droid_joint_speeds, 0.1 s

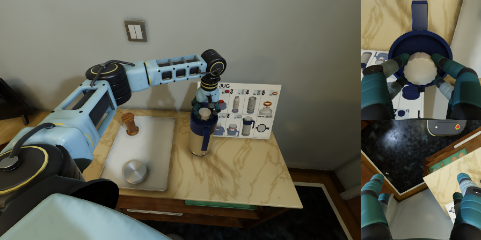R joints -8 115 22 124 118 -86 -50, 365 -303 418, 0 0 -100, 0 100 0, 112, tips 19 -66 131, 19 66 131, -19 66 131, -19 -66 131. L joints 81 39 -83 79 -97 90 163, 555 218 269, 0 0 -100, -57 82 0, 31, tips 19 23 130, 19 -24 131, -19 -25 131, -19 23 131. Torso joints 798. Base. Head 34 48. Camera 119 44 736, 55 38 -74, 56 -83 0

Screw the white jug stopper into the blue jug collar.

[0.00, 0.00, 0.00, 0.00, 0.00, 0.00, 0.00, 0.00, 0.000, 0.000, 0.000, 0.000, 0.000, 0.000, 0.000, 0.000, 0.000, 0.000, 0.000, 0.000, -0.03, 0.03, -0.01, 0.03, -0.02, -0.04, 0.00, 0.86, 0.000, 0.000, 0.000, 0.000, 0.000, 0.000, 0.000, -0.010, 0.010, 0.000, 0.000, 0.000, 0.000, 0.000, 0.000, 0.00, 0.00, 0.00]
